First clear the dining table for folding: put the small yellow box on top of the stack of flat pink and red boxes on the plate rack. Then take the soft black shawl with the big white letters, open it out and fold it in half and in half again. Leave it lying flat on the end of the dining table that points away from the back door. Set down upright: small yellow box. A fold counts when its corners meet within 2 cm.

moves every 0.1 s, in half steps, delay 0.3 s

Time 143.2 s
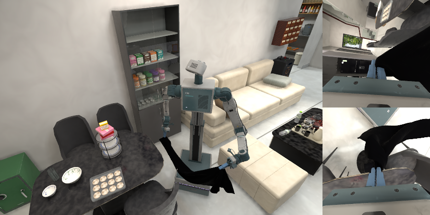C534 R488836591482594471549484415003e500745688 L593784440408526469520596522003e673785541

R533480462501496469500 L484502559
R525484472501496477500 L489502543
R516490480501498485500 L492500530498500500500
R508494490
R503496495499500496500
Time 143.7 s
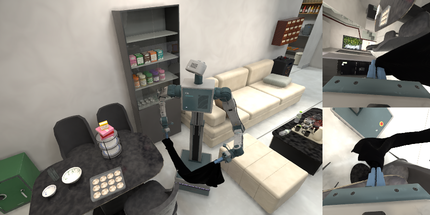C534 R496832581509596473546472416003e488750682 L588785456408526470520596521003e674787553

hold
L500498502
R500498502
hold
hold
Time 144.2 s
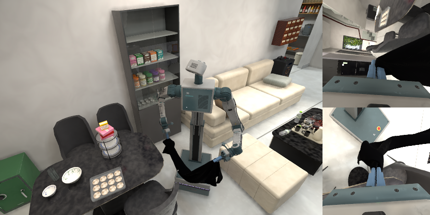C534 R498831578514595473545470416003e486752679 L587786458408525470520596521003e674788556

L500498500
hold
hold
hold
hold
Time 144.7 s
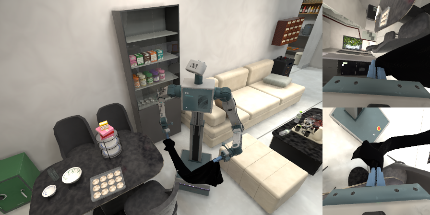C534 R498831579514595473545470416003e486752679 L587786458408525470520596521003e673788556

L500496502
hold
hold
hold
hold
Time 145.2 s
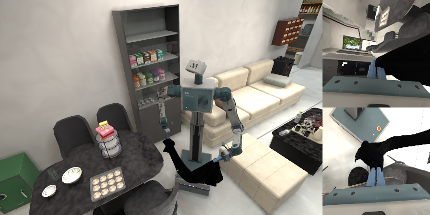C534 R498831579514595473545470416003e486752679 L587786458408525470520596521003e673788556

hold
hold
hold
hold
hold
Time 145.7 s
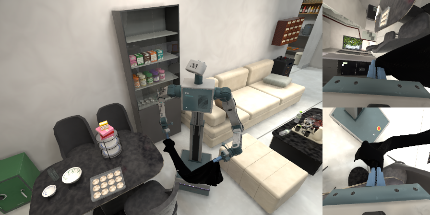C534 R498831579514595473545470416003e486752679 L587786458408525470520596521003e673788556

hold
hold
hold
hold
hold
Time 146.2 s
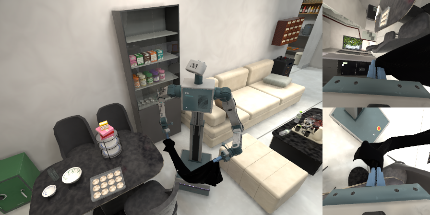C534 R498831579514595473545470416003e486752679 L587786458408525470520596521003e673788556

hold
hold
hold
hold
hold
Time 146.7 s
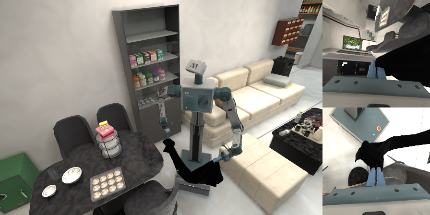C534 R498831579514595473545470416003e486752679 L587786458408525470520596521003e673788556

hold
hold
hold
hold
hold
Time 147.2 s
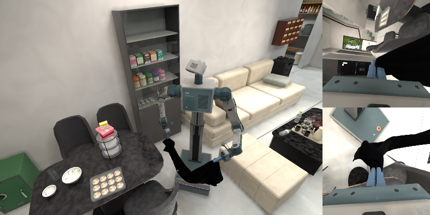C534 R498831579514595473545470416003e486752679 L587786458408525470520596521003e673788556

hold
hold
hold
hold
hold
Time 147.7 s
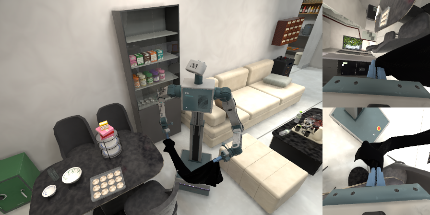C534 R498831579514595473545470416003e486752679 L587786458408525470520596521003e673788556

hold
hold
hold
hold
hold
hold
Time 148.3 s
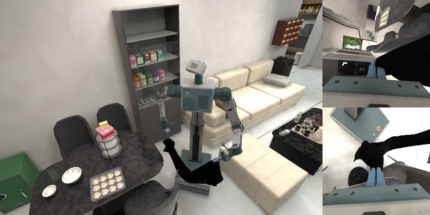C534 R498831579514595473545470416003e486752679 L587786458408525470520596521003e673788556

hold
hold
hold
hold
R500498502500500500500 L504496491
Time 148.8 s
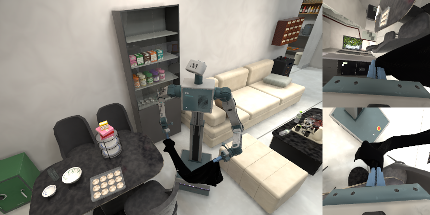C534 R498831579514595473545470416003e486752679 L587786458408525470520596521003e673788556

R499498504502500502500 L509496477
R497500507505500503500 L519496455
R494500510507500505500 L528494432
R490500512509500504500 L537494406500500500500
R487500517511500506500 L541492389
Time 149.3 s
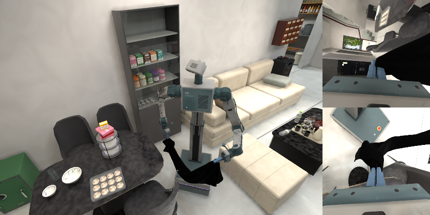C534 R498831579514596474545471416003e486752679 L588786456408525470520596521003e673788555

R482502522512500508500 L543492378
R479504525514500507500 L543490378500498500500
R476504530514500507500 L538490385
R475504534516500507500 L534490394500498500500
R471504537516500509500 L528492404
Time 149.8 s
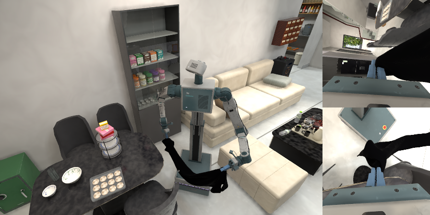C534 R495832582510598482546479414003e485752679 L596785434408525470519596521003e673784538

R470504539516500509500 L524492413
R468504542516500509500 L517492420502498500500
R467504544516500509500 L511492430
R465504545516500509500 L507492439
R465506545514500509500 L503492446
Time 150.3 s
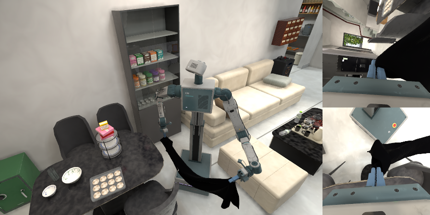C534 R490833588505600492547490412003e480750678 L602784413408525470519596522003e668778518

R463506547514500509500 L498492455
R464506549516500509500 L494494462500498500500
R462504549516500509500 L488494474
R460504550516500509500 L484496481
R459504554519500510500 L477494491500500500500
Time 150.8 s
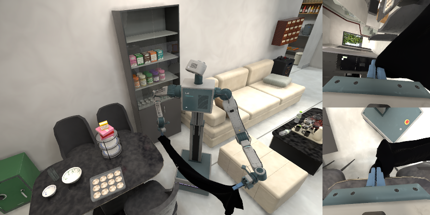C534 R481835598498600504547504412003e472744678 L603783398408526470519595523003e662772506

R456506559521500512500 L473496500502500500500
R451508566523500511500 L468496511
R446508573523500513500 L464496522504498499500
R443508578523500513500 L458496532
R441506578523500513500 L453494537503498497500
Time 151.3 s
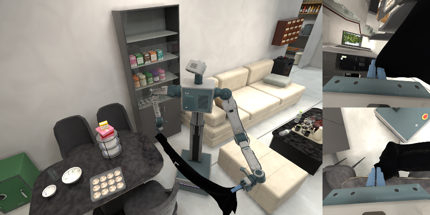C534 R472837609491598517546519414003e465737677 L599783395408526470519595524003e657771502

R441508574523500513500 L447496540
R441508568523500511500 L444496541502498498500
R443508558520500508500 L442496542504498499500
R441508550515500505500 L440492542
R440508542513500501500 L437490538504500499500
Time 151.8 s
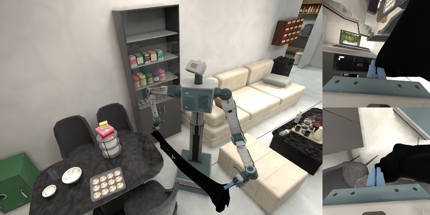C534 R459839625482593533544537418003e458730675 L588783402409529470521594527003e653776507

R436508537510500500500 L434488535
R437506528510500500500 L434486527504498499500
R437504520508500498500 L435486520
R441500511506500501500 L437484510504496501500
R441496503 L439486503
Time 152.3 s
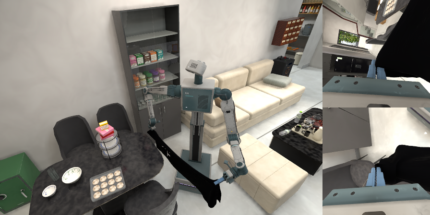C534 R446841634481589542543546422003e450725671 L574782410409530470521593530003e645781513

R440494497 L441486494504496499500
R439492493503498503500 L441486491
R438490487 L440486487504496499500
R437488485 L441488484
R439486483501500504500 L443488482504496499500
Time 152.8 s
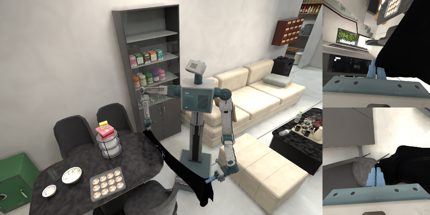C534 R434842636481587545543549424003e442721664 L561780412410531470521592533003e633782514

R439486483499500506500 L444486479502496500500
R438486481496500509500 L444486479504494499500
R438486479494500511500 L446488479
R438486479494500511500 L446488479504494499500
R438486477494500511500 L448488477502494500500
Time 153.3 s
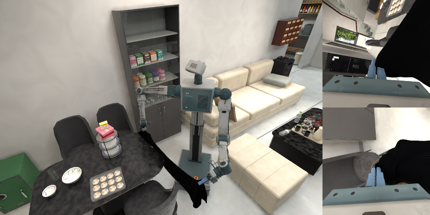C534 R419840632478587545542550424003e435716657 L546778408411532469521591536003e621780510

R438488477494500511500 L446488477502494500500
R437490475492500512500 L448486477502494500500
R437492475489498515500 L448486479504494501500
R435494473485498518500 L449486481
R433494474484498520500 L447486481502494502500
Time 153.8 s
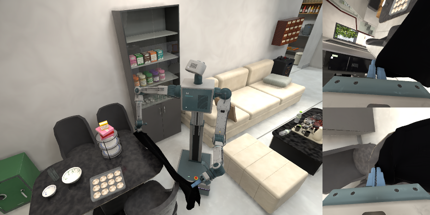C534 R405838626472587541538549422003e430713651 L533776403412534467520590539003e611775506

R432496472484498522500 L448486479502494502500
R434496471482498522500 L448484479502494502500
R434496471482498522500 L451486480502494502500
R436496471482498520500 L454488479
R438498471482498518500 L459492480502494502500
